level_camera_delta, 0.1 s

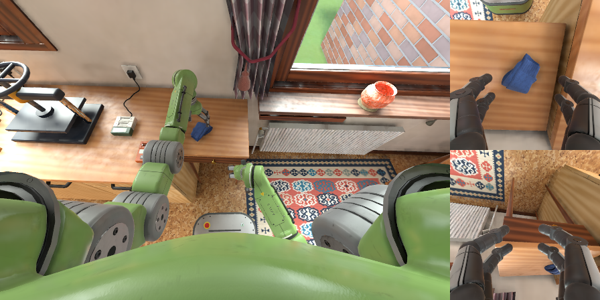R 70 777 285, -14 89 44, -98 -5 -20, 47, tips 18 -33 146, 18 31 146, -18 31 146, -18 -31 146. L -151 681 507, 0 100 0, -100 0 3, 110, tips 18 63 147, 18 -63 147, -18 -62 147, -18 63 147. Base. Camera 1543, 0 89 45, 100 0 0

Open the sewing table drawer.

R468513500505509501502t500500500i500502500m500502500r500498500 L503501504500513500501t500500500i500499500m500500500r500500500 B500500500
